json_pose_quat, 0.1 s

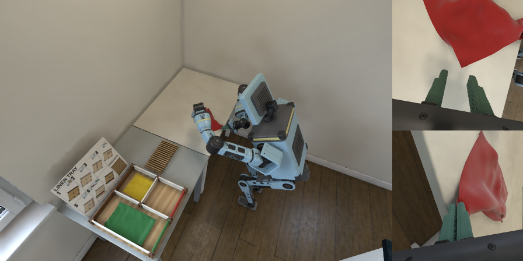R 454 -43 824, 76 2 -65, 65 2 76, 2. L 621 87 939, 4 -26 -97, -100 0 -4, 33. Base. Camera 183 1139 2191, 26 -59 -77, -89 -45 4
{"right": {"position": [0.454, -0.043, 0.824], "rotation": [0.292, 0.632, 0.652, 0.301], "gripper": 0.002}, "left": {"position": [0.621, 0.087, 0.939], "rotation": [0.079, 0.698, -0.703, 0.106], "gripper": 0.033}, "base": [0.000, 0.000, 0.000]}

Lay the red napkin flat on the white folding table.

{"right": {"position": [0.456, -0.044, 0.840], "rotation": [0.283, 0.632, 0.658, 0.295], "gripper": 0.000}, "left": {"gripper": 0.032}}
